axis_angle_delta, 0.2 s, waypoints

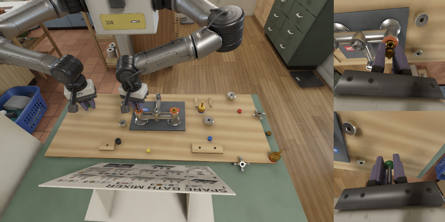R 467 -102 994, 0 -1 -100, 37 -93 1, 18. L 456 92 981, 0 0 -100, -27 -96 0, 18. Base. Camera 889 252 1485, -62 -6 -78, -4 100 -5

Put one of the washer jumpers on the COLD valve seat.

right position: 0.0 0.0 0.0; gripper: 1.3
left position: -0.1 -0.1 -0.7; rotation: -0.89 0.45 0.08 0.4; gripper: 1.3
base: -0.1 0.0 0.0
